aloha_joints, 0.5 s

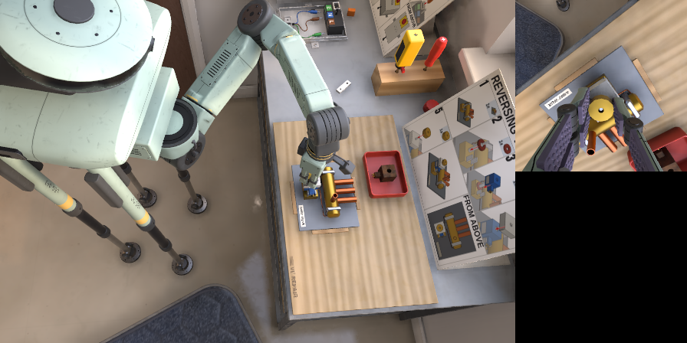R joints -65 110 65 122 59 99 -42, 578 -14 104, 0 0 -100, 36 93 0, 28. Torso joints 558. Base. Camera 510 -438 1053, -7 39 -92, 98 17 0
[-1.141, 1.927, 1.131, 2.127, 1.034, 1.726, -0.739, 0.23, 0.558, 0.000, 0.000, 0.000]

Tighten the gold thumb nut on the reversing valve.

[-1.099, 1.855, 1.100, 2.124, 1.071, 1.798, -0.386, 0.17, 0.558, 0.000, 0.000, 0.000]
